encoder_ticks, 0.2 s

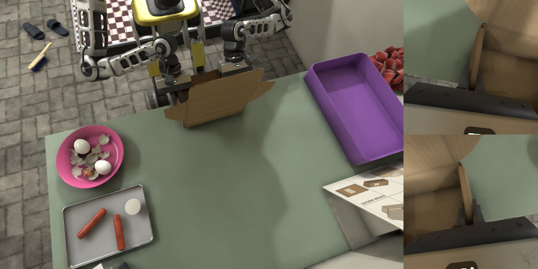R joints 39 22 -54 121 15 -105 58, 446 -74 833, 59 0 -81, 3 -100 2, 10. L joints 38 38 -53 129 24 -99 62, 437 146 829, 58 2 -81, 2 -100 -1, 9. Torso joints 329. Base. Camera 793 -127 1498, -32 14 -94, 29 96 4
2491,2294,1431,3429,2221,859,2704,10,2485,2479,1449,3510,2322,927,2759,9,329,0,0,2048

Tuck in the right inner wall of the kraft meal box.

2480,2301,1434,3424,2224,879,2704,9,2481,2479,1445,3511,2315,934,2760,0,329,0,0,2048
